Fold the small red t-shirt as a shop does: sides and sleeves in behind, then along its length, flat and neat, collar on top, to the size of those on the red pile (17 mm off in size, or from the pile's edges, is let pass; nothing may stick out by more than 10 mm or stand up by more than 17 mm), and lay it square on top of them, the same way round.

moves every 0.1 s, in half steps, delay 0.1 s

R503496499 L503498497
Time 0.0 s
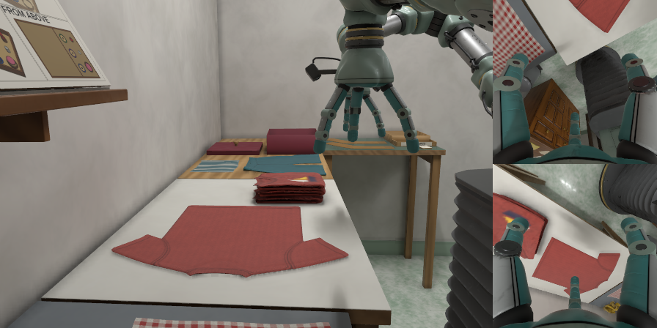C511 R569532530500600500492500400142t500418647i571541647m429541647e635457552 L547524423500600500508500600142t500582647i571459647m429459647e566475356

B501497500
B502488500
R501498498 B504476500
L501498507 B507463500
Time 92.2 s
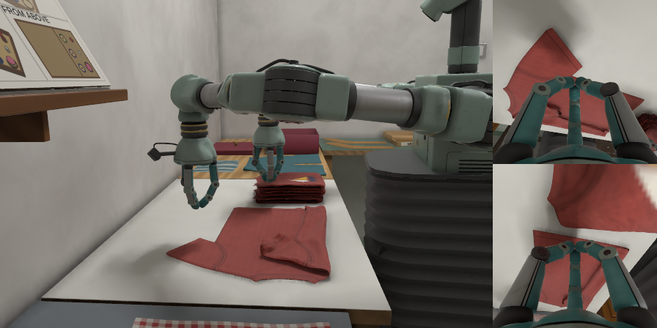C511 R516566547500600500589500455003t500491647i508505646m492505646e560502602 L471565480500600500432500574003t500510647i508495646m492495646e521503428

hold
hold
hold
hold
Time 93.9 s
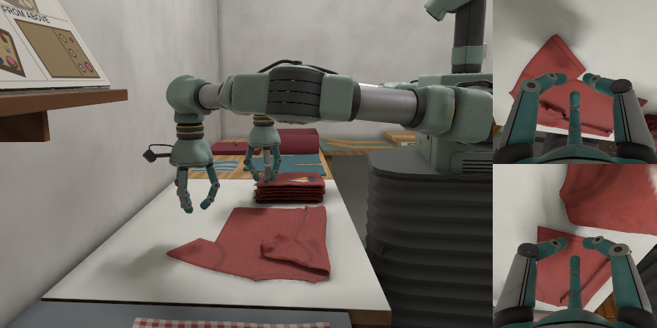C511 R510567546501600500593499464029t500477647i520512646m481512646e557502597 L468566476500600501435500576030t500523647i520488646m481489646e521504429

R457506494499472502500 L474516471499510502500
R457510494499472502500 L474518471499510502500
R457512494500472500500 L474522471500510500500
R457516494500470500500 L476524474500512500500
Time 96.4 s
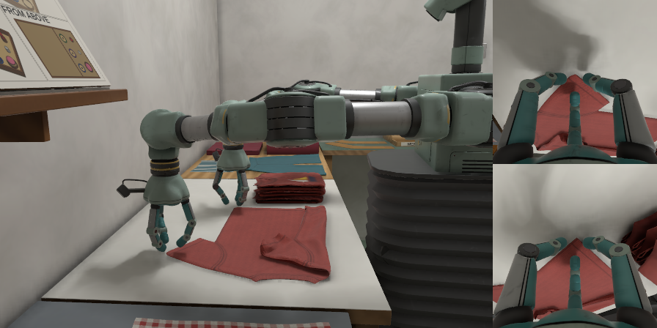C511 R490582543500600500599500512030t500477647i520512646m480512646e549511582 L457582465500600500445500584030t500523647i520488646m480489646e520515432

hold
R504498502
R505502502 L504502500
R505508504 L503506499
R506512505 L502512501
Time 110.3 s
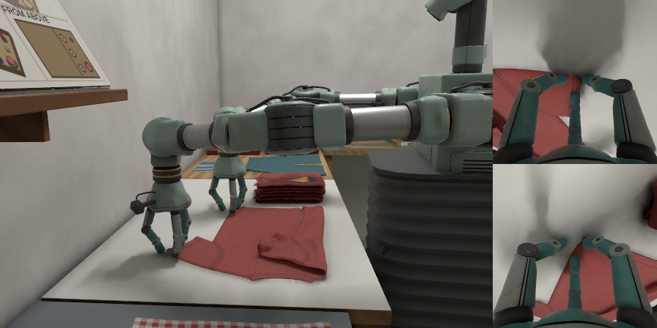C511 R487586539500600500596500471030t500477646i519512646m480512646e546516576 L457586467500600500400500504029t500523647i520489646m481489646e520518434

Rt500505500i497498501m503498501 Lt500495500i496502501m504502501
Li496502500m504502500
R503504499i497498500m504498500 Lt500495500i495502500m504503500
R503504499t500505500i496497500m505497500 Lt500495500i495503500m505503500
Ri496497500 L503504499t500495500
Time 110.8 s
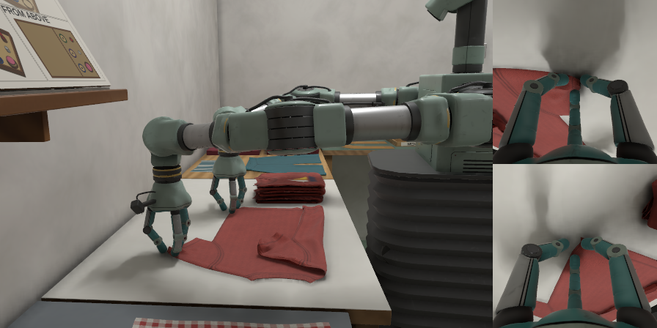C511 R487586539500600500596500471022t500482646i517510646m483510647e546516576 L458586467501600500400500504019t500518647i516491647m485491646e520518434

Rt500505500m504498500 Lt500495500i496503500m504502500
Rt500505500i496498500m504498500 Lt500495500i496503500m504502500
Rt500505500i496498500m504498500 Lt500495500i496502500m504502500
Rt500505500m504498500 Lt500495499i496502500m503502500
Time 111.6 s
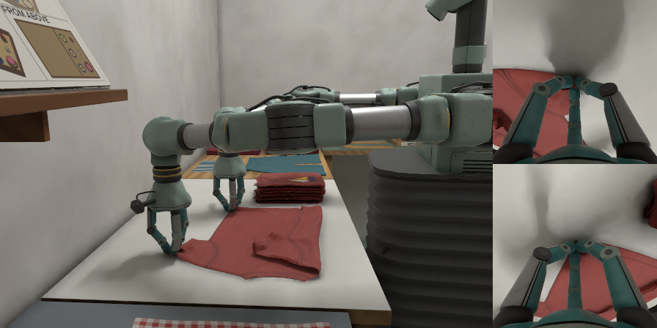C511 R487586539500600500596500471002t500493647i509505646m490505646e546516576 L457586467500600500400500504004t500509648i509495647m491494647e520518434

Rt500506499i496498500m504498500 Lt500484490i481511487m520512488
Rt500505499i495497500m505497500 L504506500t500476484i472517478m529517479
Ri494497499m506497499 Lt500474483i471517476m530517477
Ri494496499m502499499 Lt500475484
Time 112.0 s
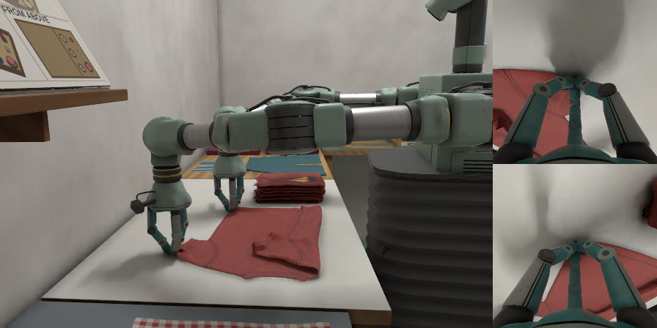C511 R487586539500600500596500471000t500496648i508505648m492505648e546515576 L457586466500600500400500504002t500508648i508495647m492496647e520518434

R504506502i495497498m505497498 Li471517477
Rt500514493i485491491m515491491
R502504501t500522487i476486482m525486482
R502504501t500527482i470482474m531482474
hold
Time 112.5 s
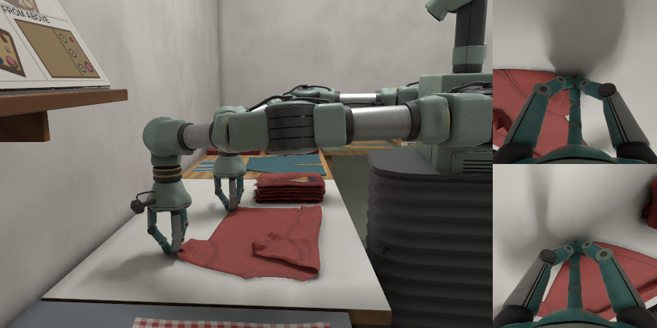C511 R487586539500600500596500471000t500497648i505505648m494505648e546515576 L457586466500600500400500504002t500508648i508495647m492496646e520518434

Rm529482475
R504504500
R506504501 L507504499
R507504499
R507504499 L509504500
R507504499
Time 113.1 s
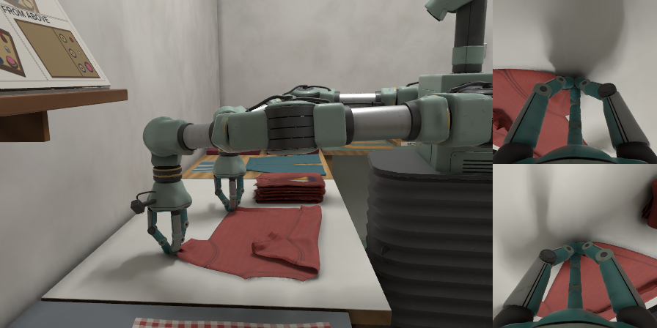C511 R487586539500600500596500471000t500497648i505505647m494504648e546515576 L458586466500600500400500505002t500508648i508495647m492496646e520518433

R509504500 L509504500
hold
L509504500
L507504499
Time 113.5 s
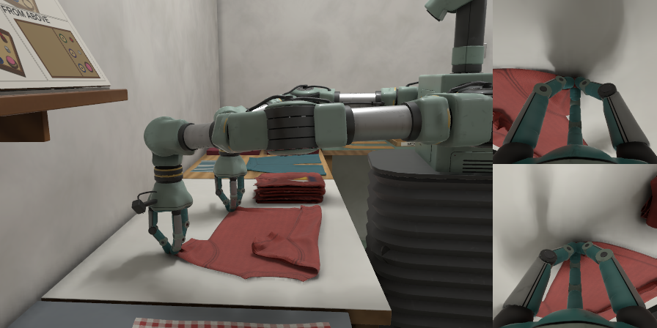C511 R488586539500600500596500471000t500497648i505505647m494504647e547515577 L458586466500600500400500505002t500508648i508495647m492496646e520518432

hold
hold
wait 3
R507502499 L507500499
R507498499 L509494500
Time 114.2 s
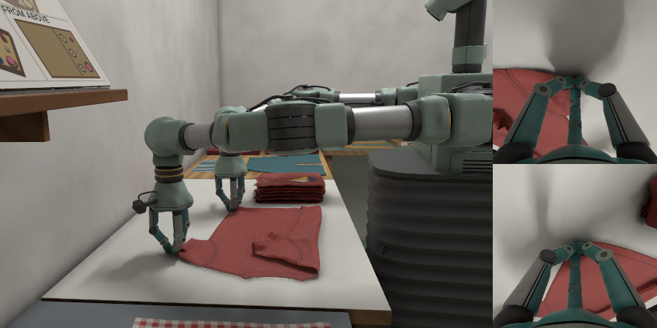C511 R488586539500600500596500471000t500497648i505505647m494504647e547515577 L458586466500600500400500505002t500508648i508495647m492496646e520518432

R509494500 L512488499
R509490500 L514480498
R511486500 L516472498
R512482499 L521468498
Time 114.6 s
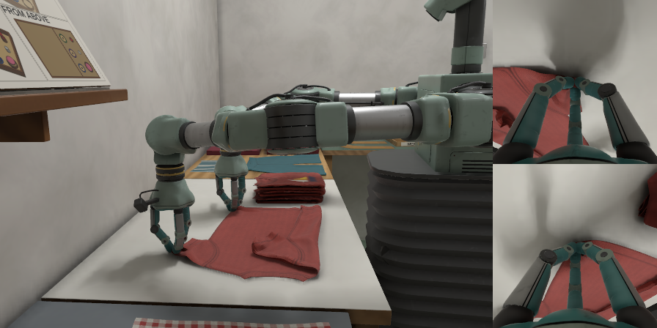C511 R489585539500600500596500471000t500497648i505505647m494504648e547515577 L459585466500600500400500504002t500508648i508495647m492496647e520517430

R513480499 L522466499
R513480499 L523466497
R513480499 L523468497
R513482499 L525470498
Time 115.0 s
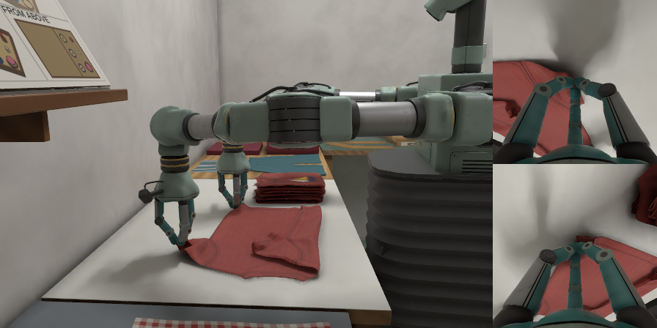C511 R490583539500600500596500471000t500497648i505505647m494504648e547513579 L463579466500600500400500504002t500508648i508495647m492496647e521513426

R513482499 L524472500
R513484499 L523472497
R513486499 L521476498
R512488499 L519480497
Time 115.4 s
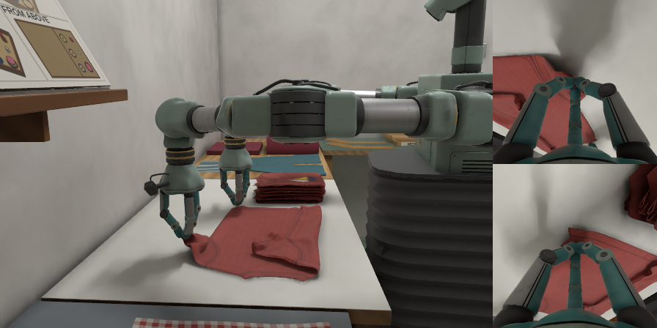C511 R492581538500600500596500471000t500497648i505505647m494504648e548511580 L465576465500600500400500504002t500508648i508495647m492496646e522512423

L513486499
Rt500499498i499497499m502499499
Rt500498498i500498499m501499499
Ri499498499m502499499
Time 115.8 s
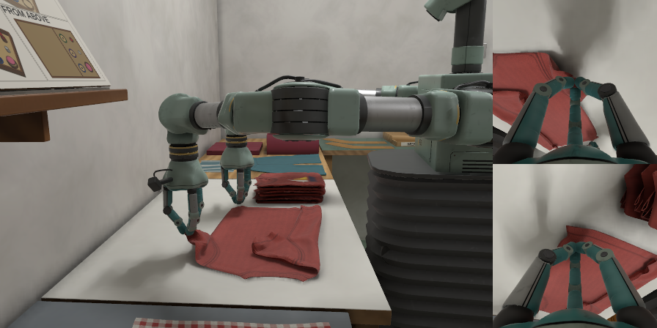C511 R493580538500600500596500471000t500494648i507505648m492504648e548511581 L467574465500600500400500504002t500508648i508495647m492496646e522510421

Rt500504497i494496496m507497496
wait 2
R503498503500504500500t500498499i500500498m501501498
R501498503500508500500t500487500i510506500m490507500
R500498504500514500500t500482500i517510500m484511500
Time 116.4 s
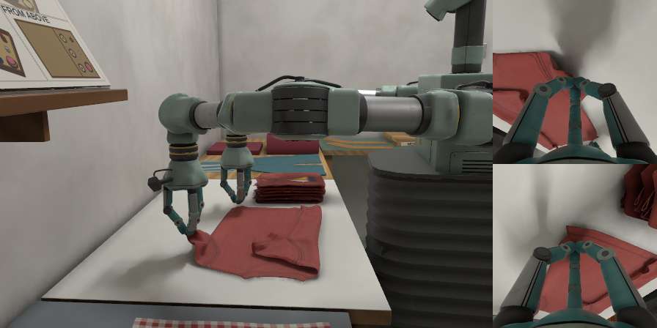C511 R492580538500600500595500470004t500490646i508505646m492505646e548511581 L467574465500600500400500504002t500508648i508495647m492496646e522510421

R500498504500518500500t500482500i516509500m484510500
R500498504500522500500m490506500
R500498504500526500500
R500498504500528500500t500499500m498500500
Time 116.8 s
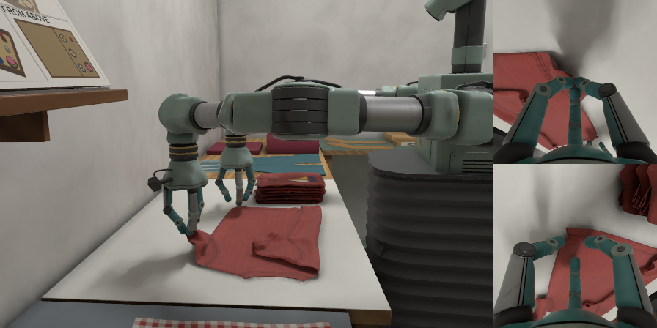C511 R492580539500600500592500462038t500473646i523514646m477514647e548511581 L467574465500600500400500504002t500508648i508495647m492496646e522510421

R499500506499528502500t500501500m500499500
R499500506499530502500i500499500
R499500506499530502500
R500500504500532500500
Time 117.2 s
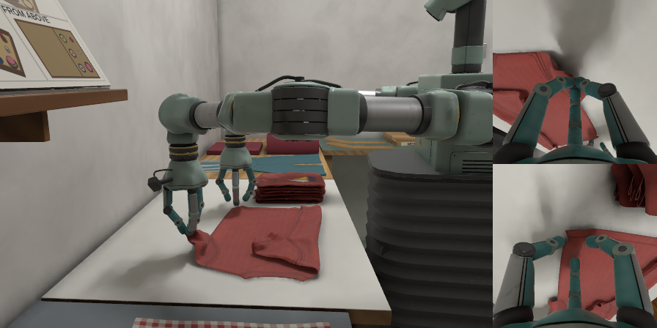C511 R491580539500600500585500448038t500473646i524514646m477514647e548511581 L467574465501600500400500505002t500508648i508495647m492496646e522510421

R500500504500530500500
R500502504500530500500
R500502504500528500500
R500506504500526500500
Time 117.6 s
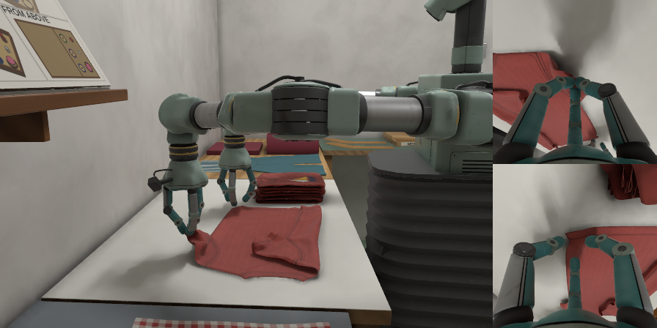C511 R491580540500600500576500435038t500473646i524513646m477514647e548512581 L467574465500600500400500505002t500508648i508495647m492496646e522510421

R500512504500524500500
R501518503500520500500
R503520503500516500500
R504514502
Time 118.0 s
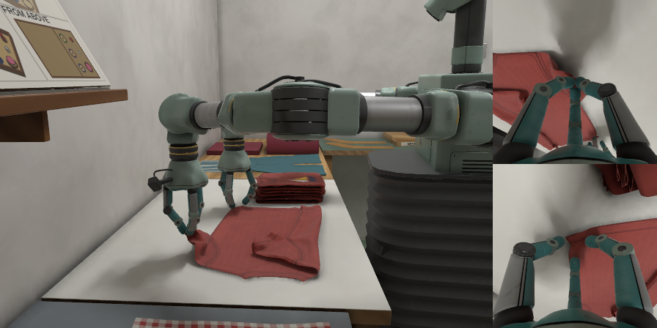C511 R491583540500600500567500425038t500473646i524513646m477513647e548514581 L467574465500600500400500505002t500508648i508495647m492496646e522510421

R504508502500506500500
hold
hold
hold
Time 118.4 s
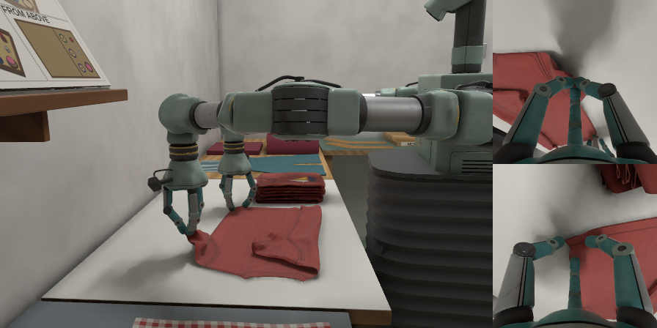C511 R491584541500600500564500424038t500473646i524513646m477513647e548515581 L467574465500600500400500505002t500508648i508495647m492496646e522510421

hold
R504500502
R504502502
R504504502
R502506501
R502506501
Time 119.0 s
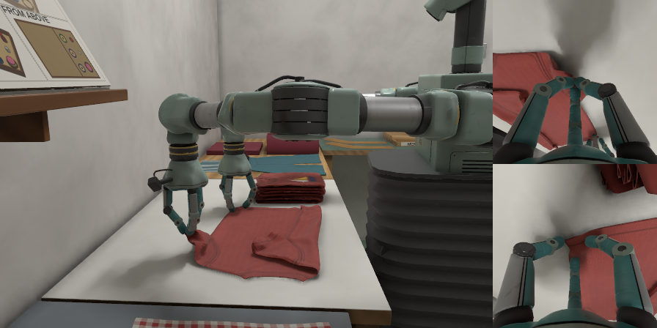C511 R491585541500600500565500424038t500473646i524513646m477513647e548516581 L467574465500600500400500504002t500508648i508495647m492496647e522510421

R502506501
R504506502
R504506502
R504506502
L504498502
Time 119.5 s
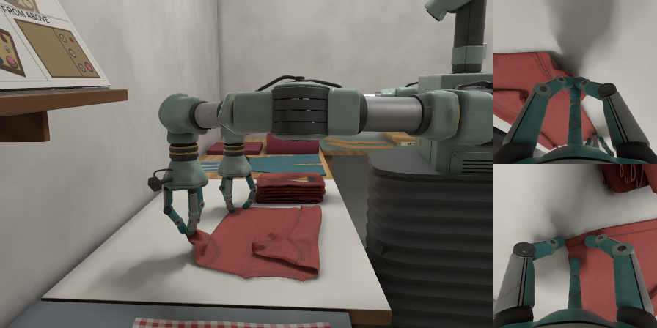C511 R491586540500600500565500424037t500473646i524513646m477513646e548517581 L467574465500600500400500504002t500508648i508495647m492496646e522510421

hold
Ri500501500
Ri500501501m499501501
hold
Ri499501501
hold
Rt500504500i496499500m503498500
Ri496498500m504498500
R504504500t500504500i496498500
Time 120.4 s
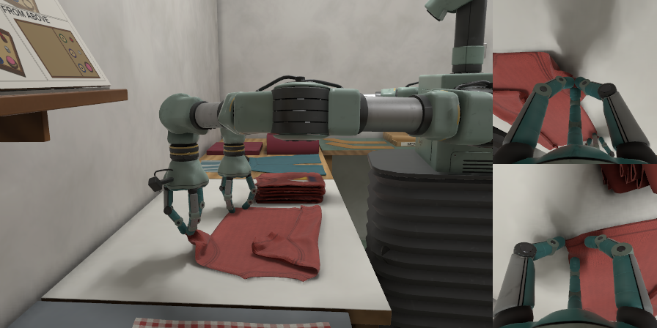C511 R491586540500600500565500424033t500476646i521512646m479512646e548517581 L467574465500600500400500505002t500508648i508495647m492496647e522510421

Rt500504500i496498500m504498500
Rt500504500i496498500
Rt500504500m503498500
Rt500504500i497498500m503498500
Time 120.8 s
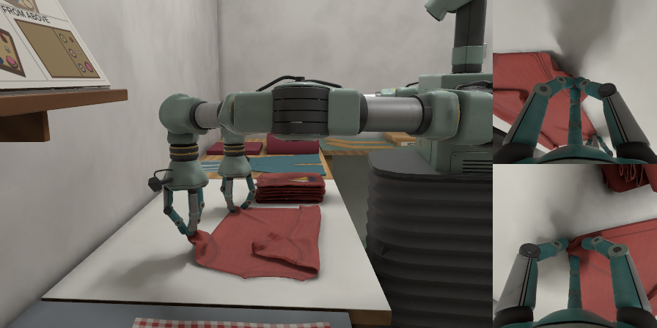C511 R491586540500600500565500424025t500480646i517510646m482510646e548517581 L467574465500600500400500504002t500508648i508495647m492496646e522510421

Rt500504500i497498500
Rt500504501i497498501m503498501
Rt500504500i497498501m503498501
Rt500505500i497498501m503498501
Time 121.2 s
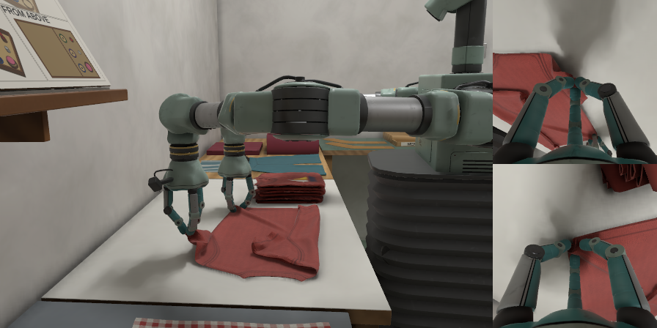C511 R491586540500600500565500424017t500485647i514508646m484509646e548517581 L467574465500600500400500504002t500508648i508495647m492496647e522510421

Rt500506500i496498500m504498500
Rt500505500i495498500m505498500
Rt500505500i495497500m505498500
Rt500506500m505497500
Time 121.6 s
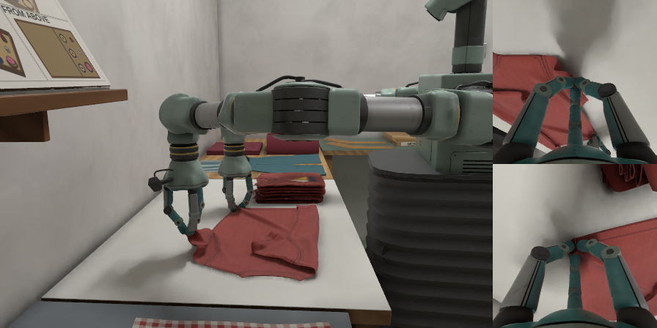C511 R491586540500600500565500424008t500490647i510506647m488507647e548517581 L467574465500600500400500504002t500508648i508495647m492496647e522510421

Rt500506499i495497499m501499499
R503506503t500508499i499499499
R503506503500500500500t500511494i488493493m512493493
Rt500519488i478486485m523486486
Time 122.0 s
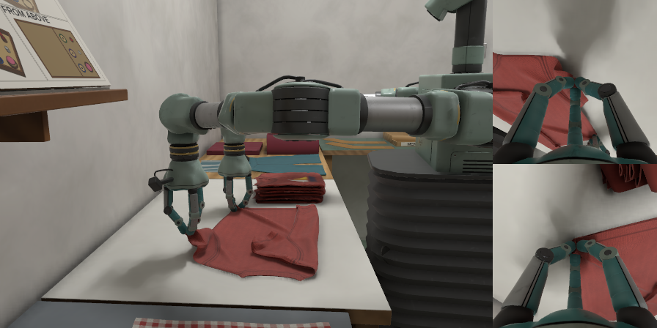C511 R491586540500600500565500424005t500494648i509507647m489507647e548516581 L467574465500600500400500505002t500508648i508495647m492496647e522510421

R504504502t500524483i471481477m530482478
hold
R504504500
hold
R507504499
R508504497
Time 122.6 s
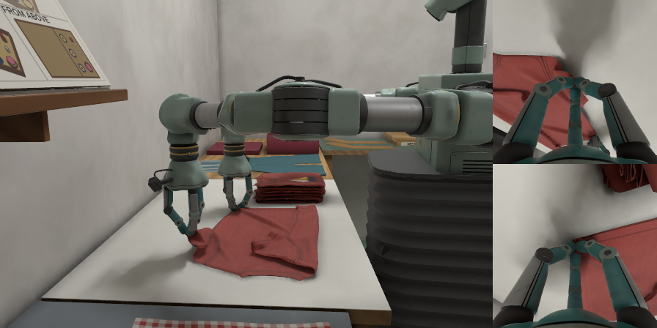C511 R491586540500600500565500424003t500493648i509506647m491506646e548517581 L467574465500600500400500504002t500508648i508495647m492496647e522510421

hold
R508504497
hold
R508504497
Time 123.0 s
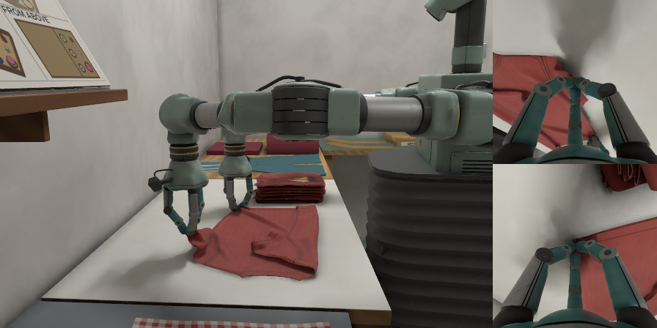C511 R491586540500600500565500424003t500493648i509506647m491506646e548516581 L467574465500600500400500504002t500508648i508495647m492496647e522510421

hold
hold
R505504498
hold
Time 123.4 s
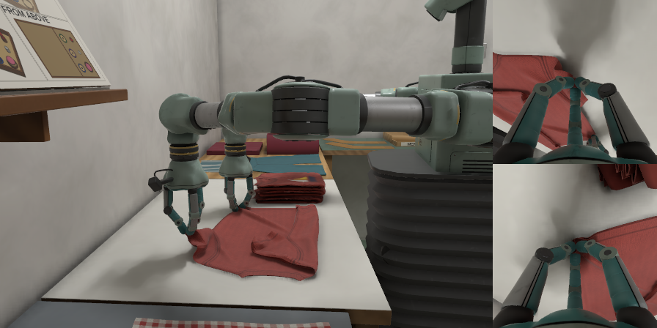C511 R492586539500600500565500424003t500493648i509506647m491506646e548516581 L467574465500600500400500504002t500508648i508495647m492496647e522510421

hold
hold
hold
hold
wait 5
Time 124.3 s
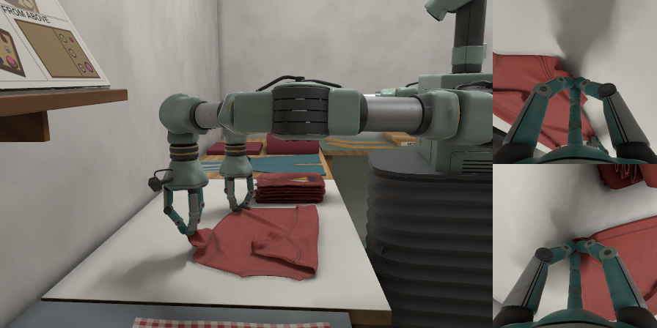C511 R492586539500600500565500424003t500493648i509506647m491506646e548516581 L467574465500600500400500504002t500508648i508495647m492496647e522510421

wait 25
R506500501499500502500 L506490501499502502500
R508496501 L512484499498504504500
R512492503500500504500 L519476497500506504500
R514486504502500505500 L523470497500508504500
R515480505501500507500 L528466497501508507500
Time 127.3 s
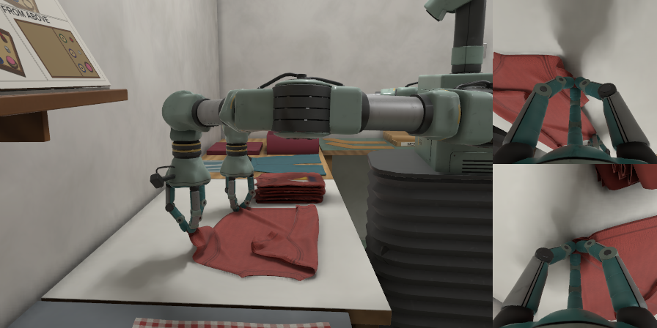C511 R492586539499600500564501424003t500493648i509506647m491506647e548516582 L468573465499600500400499506002t500508648i508495647m492496646e523509419

R515478505501500507500 L528462495501510507500
R517476506500500509500 L530460496501510507500
R518478504502500510500 L533460495501510507500
R518478504501500512500 L535458496501512507500
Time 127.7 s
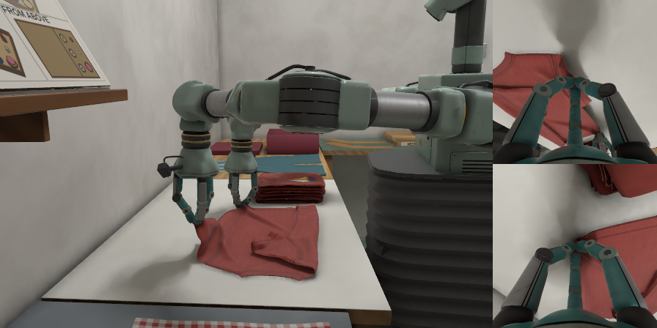C511 R494583540495600501564504424003t500493648i509505647m491506647e550515586 L472567464495600501401495512002t500508648i508495647m492496646e525506414

R519480502501500512500 L537458495500512509500
R520480500501500512500 L537458495500514509500
R520480500501500512500 L537460495500514511500
R520482500501500512500 L537462495499516513500
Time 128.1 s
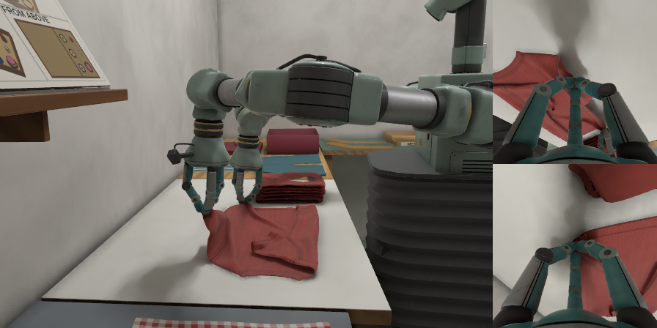C511 R497580540489599502564509424003t500493648i509505647m491506647e552513589 L477561463491600501402490518002t500508648i508495647m492496646e527503408

R520482500501500512500 L537464495499516513500
R522484501502500510500 L537466497499516513500
R522486501502500510500 L537468497499516513500
R520488500502500510500 L534470498499516513500
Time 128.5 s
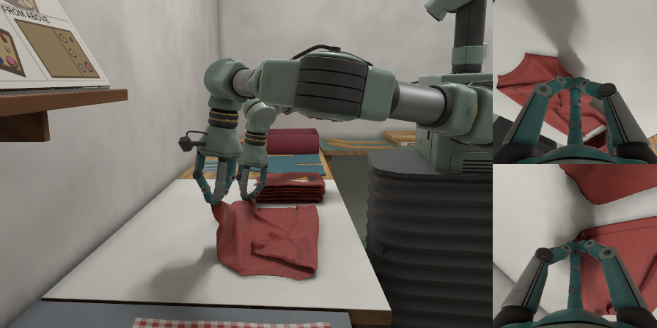C511 R499577540482598503563514424003t500493648i509505647m491506647e554511593 L483556462483599502405483527002t500508648i507495647m492496646e531500402

R517490501502500510500 L532472497500516511500
R517492501502500510500 L528476497500514511500
R515492500501500507500 L526478496500512509500
R515494500501500507500 L523482497499510508500
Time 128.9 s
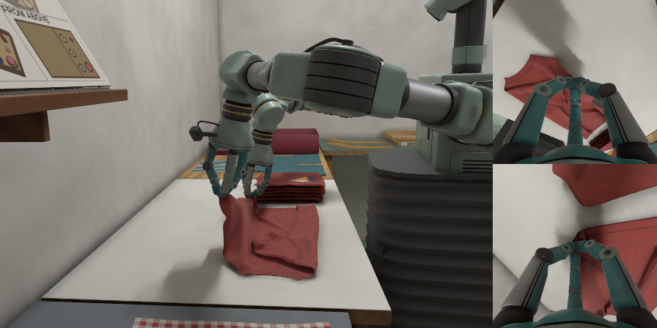C511 R502576540477597504563518424003t500493648i509506647m491506647e555510595 L487552462477597503409478534002t500508648i507495647m492496646e534498398

L521486498499508506500
R508496501500500504500 L513490499498506504500
L509492500
hold
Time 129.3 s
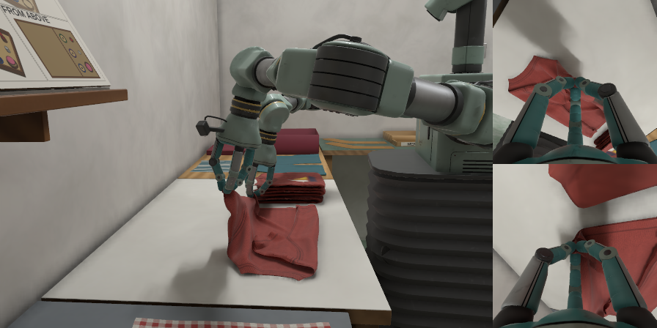C511 R503576540475597504562519424003t500493648i509506647m491506647e555510596 L489551462475597504411475538001t500508648i507495647m492497646e535497396

hold
hold
hold
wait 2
L501496503
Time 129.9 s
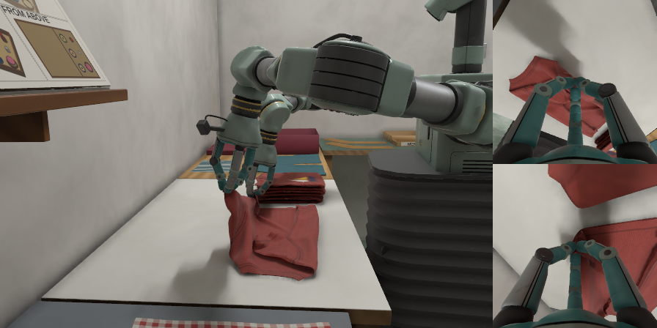C511 R503576540475597504562519424003t500493648i509506647m491506647e556510596 L489551461475597504411476538001t500508648i507495647m492497646e535497396

hold
hold
L502498501
hold
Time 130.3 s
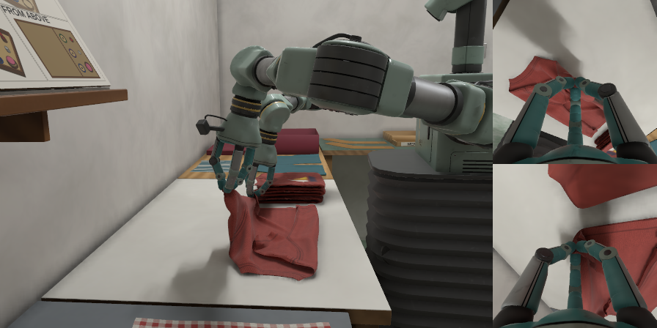C511 R503576540475597504562519424003t500493648i509506647m491506647e556510596 L489551462475597504411476538001t500508648i507495647m492497646e535497396

hold
hold
hold
hold
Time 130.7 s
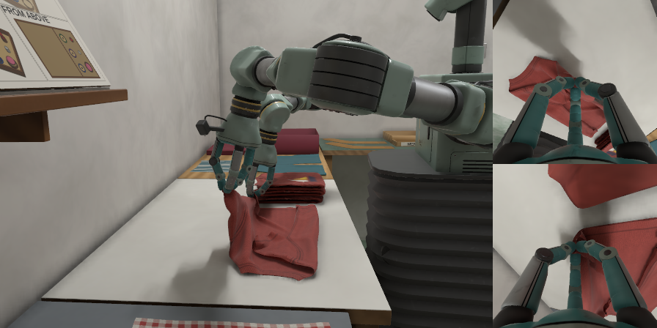C511 R503576540475597504562519424003t500493648i508506647m491506647e556510596 L489551462475597504411476538001t500508648i507495647m492497646e535497396

L502496501
hold
hold
hold
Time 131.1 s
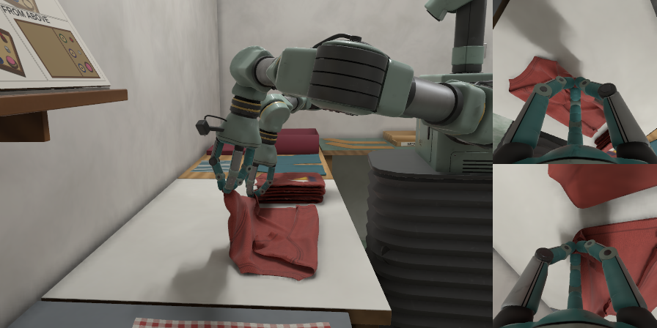C511 R503576540475597504562519424003t500493648i508506647m491506647e556510596 L489551462475597504411476538001t500508648i507495647m492497646e535497396

hold
hold
hold
hold
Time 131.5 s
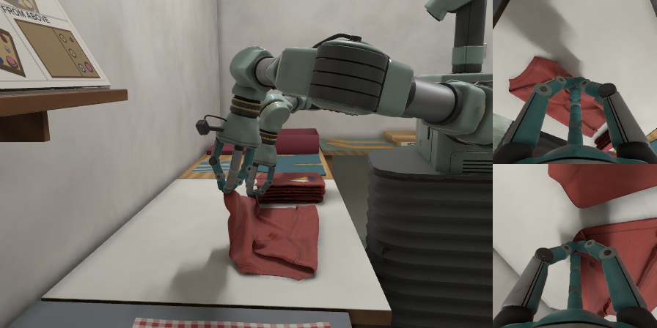C511 R503576540475597504562519424003t500494648i509506647m491506647e556510596 L489551462475597504411476538001t500508648i507495647m492497646e535497396

hold
hold
hold
hold
hold
